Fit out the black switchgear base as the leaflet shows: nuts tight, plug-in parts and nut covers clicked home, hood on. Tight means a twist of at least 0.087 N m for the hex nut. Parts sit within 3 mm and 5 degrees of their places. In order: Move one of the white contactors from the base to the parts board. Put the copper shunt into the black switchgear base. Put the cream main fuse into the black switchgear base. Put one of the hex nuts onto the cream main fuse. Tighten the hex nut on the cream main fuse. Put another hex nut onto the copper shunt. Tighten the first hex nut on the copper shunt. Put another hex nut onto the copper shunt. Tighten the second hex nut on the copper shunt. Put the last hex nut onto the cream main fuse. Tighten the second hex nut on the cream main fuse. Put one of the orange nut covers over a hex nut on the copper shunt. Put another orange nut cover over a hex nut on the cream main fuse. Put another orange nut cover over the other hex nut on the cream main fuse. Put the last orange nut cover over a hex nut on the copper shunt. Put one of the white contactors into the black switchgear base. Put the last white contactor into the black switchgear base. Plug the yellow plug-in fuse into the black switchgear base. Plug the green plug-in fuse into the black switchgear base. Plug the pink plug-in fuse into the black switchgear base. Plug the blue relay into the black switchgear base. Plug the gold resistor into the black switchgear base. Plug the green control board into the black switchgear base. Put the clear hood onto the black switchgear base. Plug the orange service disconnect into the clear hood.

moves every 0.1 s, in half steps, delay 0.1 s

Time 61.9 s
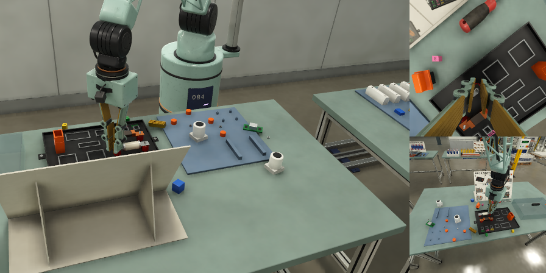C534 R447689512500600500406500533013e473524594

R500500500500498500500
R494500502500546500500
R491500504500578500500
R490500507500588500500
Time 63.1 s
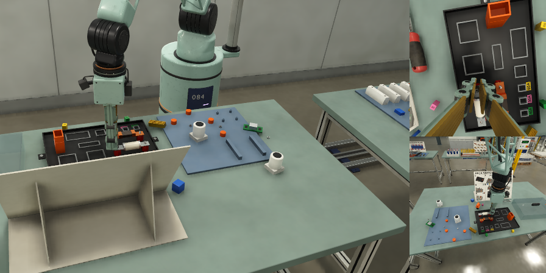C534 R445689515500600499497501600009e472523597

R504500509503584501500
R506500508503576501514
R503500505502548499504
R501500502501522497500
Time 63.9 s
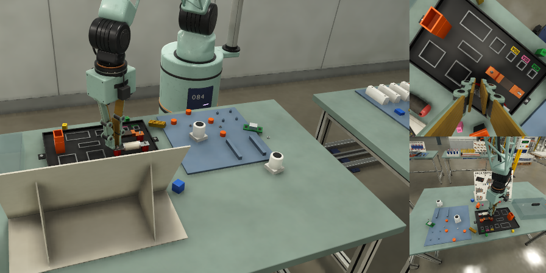C534 R445689518500600500561500579014e472522597

hold
hold
R499500496500466500500
R497500492500432500500
R496500491500416500500
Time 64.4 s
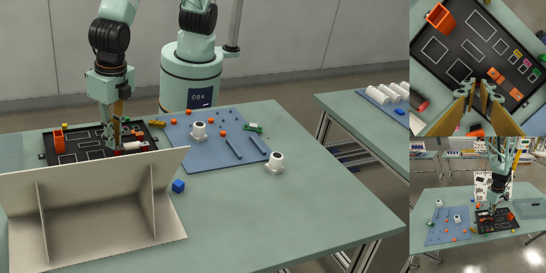C534 R445689518500600500554500584013e472522597

R498500489500416500500
R499500488500416500500
R500500490500414500500
R502500492498412501500
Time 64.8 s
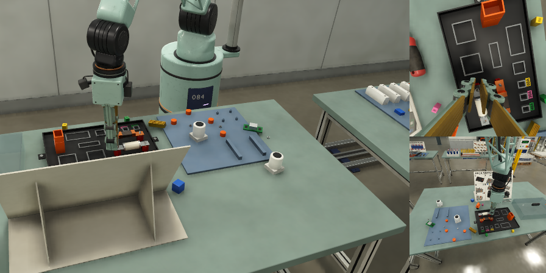C534 R445689515500600500489500599013e472523596

R503500491498412501500
R506500491500412500500
R508500490500412500500
R509500492500412500500
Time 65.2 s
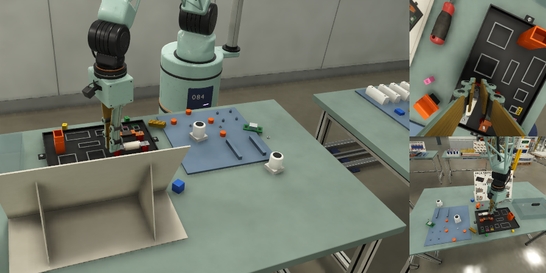C534 R446689513500600500432500573013e472524595

R508500494500414500500
R509500496500416500487
R508500497499438498500
R504500499499470498500
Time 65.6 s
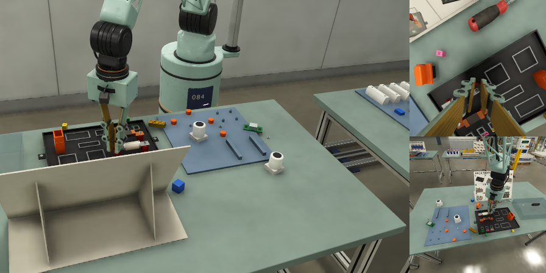C534 R448689512500600500402500521011e473524594

R498500501500518500500
R492500503500560500500
R491500504500584500500
R490500507500590500500
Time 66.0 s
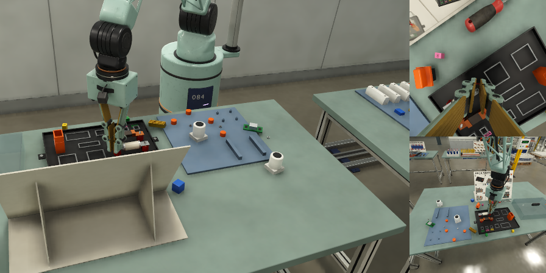C534 R447689512501600500408501540009e473524594

R490500507501588502500
R491500508501586502500
R494500509503586501500
R495500511503588501500
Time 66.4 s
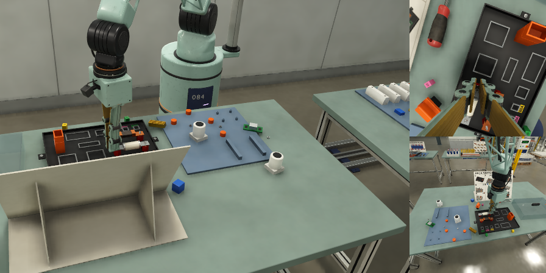C534 R445689514500600499450501587009e472523595

R498500511503586501500
R500500510501584502500
R501500509502584499500
R502500511502584499500
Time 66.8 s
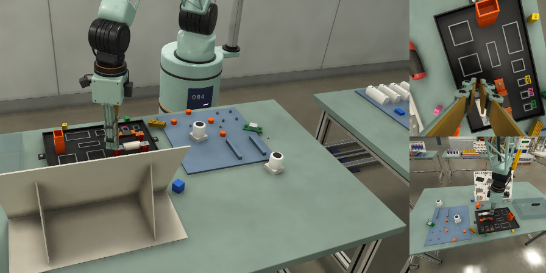C534 R445689516499600499510501599009e472522597

R504500509502584499514
R503500508502566499504
R502500503502538499500
R499500498502494499500
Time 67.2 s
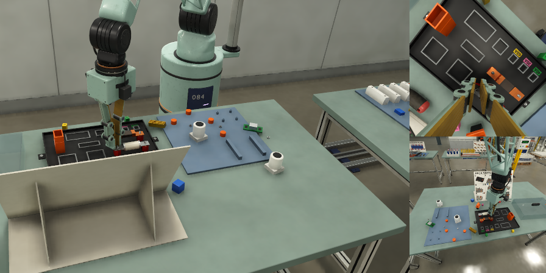C534 R445689518500600499558500581013e472522597

R498500494500450500500
R496500491500422500500
R499500491500414500500
R499502488500414500500
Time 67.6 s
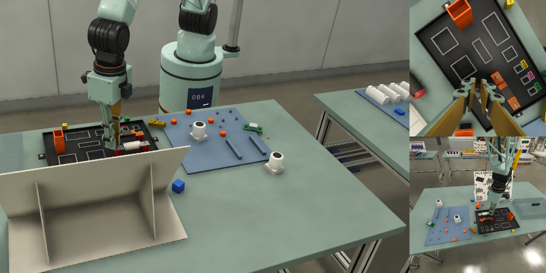C534 R445689516500600500526500597013e472522597

R500500490500414500500
R502500489500414500500
R503500491500412500500
R503500491500412500500
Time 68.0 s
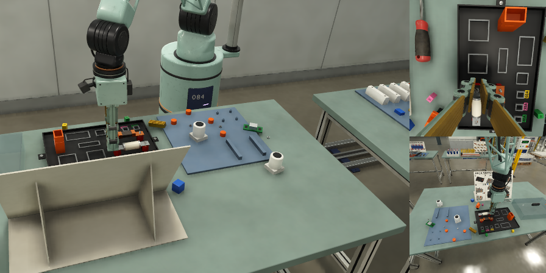C534 R445689514500600500464500593013e472523596

R506500491500414500500
R507500493498414501500
R508500494498412501500
R509500496500412500500
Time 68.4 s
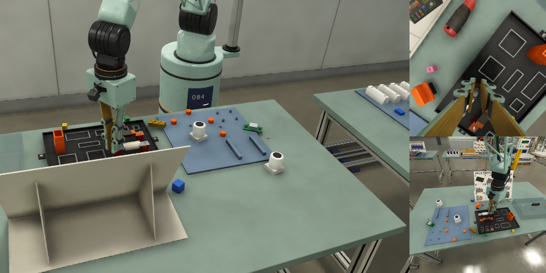C534 R446689513500600500416500554013e473524594

R509500496500426500487
R506500498500456500500
R500500500500498500500
R496500501500546500500
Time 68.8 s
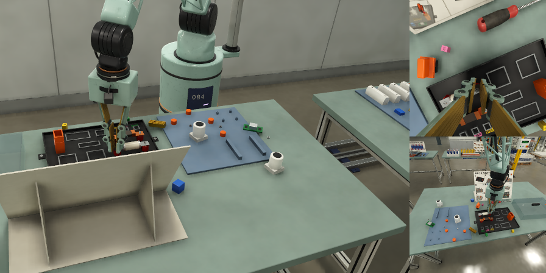C534 R448689512500600500401500514010e474524594

R491500504500576500500
R489500505500588500500
R490500507500590500500
R491500508500590500500
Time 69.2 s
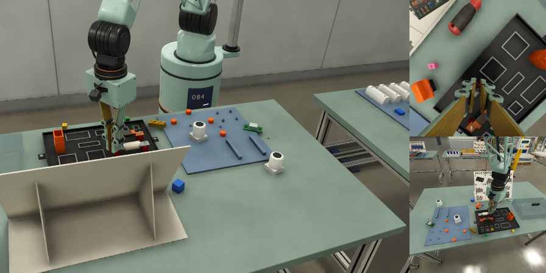C534 R446689513501600500422501562009e473524594

R494500509501588502500
R494500509501586502500
R497500509503586501500
R498500511502586499500
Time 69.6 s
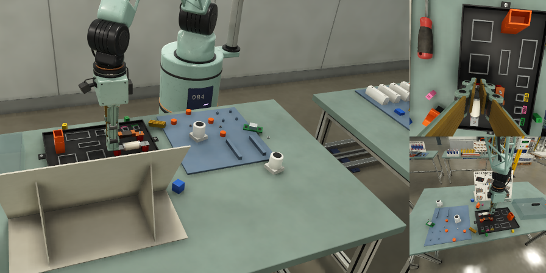C534 R445689515500600499474501596009e472523596

R500500510502584499500
R501500509503584501500
R504500509503584501500
R503500508502576499514
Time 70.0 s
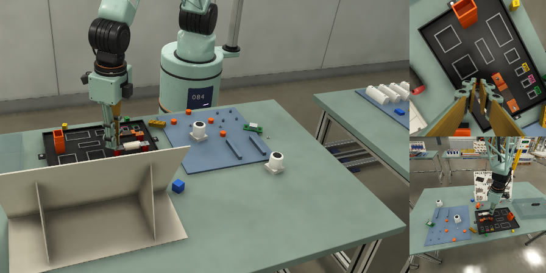C534 R445689517500600499534501594009e472522597

R503500505501548497504
R501500502501522497500
hold
hold
